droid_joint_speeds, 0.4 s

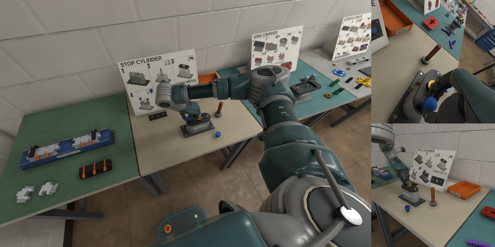R joints 79 37 -100 99 62 -108 152, 510 -190 121, 0 0 -100, 2 -100 0, 19, tips 16 28 124, 24 62 125, 7 62 125, -10 43 56, -22 41 51. Torso joints 811. Base. Head -20 55. Camera 122 -27 671, 54 -20 -82, -34 -94 0

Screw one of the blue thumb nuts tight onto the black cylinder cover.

[0.17, -0.13, -0.20, -0.27, 0.48, 0.04, 0.49, 0.97, 0.000, 0.000, 0.000, 0.000, 0.000, 0.000, 0.000, 0.000, 0.000, 0.000, 0.000, 0.000, 0.000, 0.000, 0.000, 0.000, 0.000, 0.000, 0.000, 0.00, 0.00]
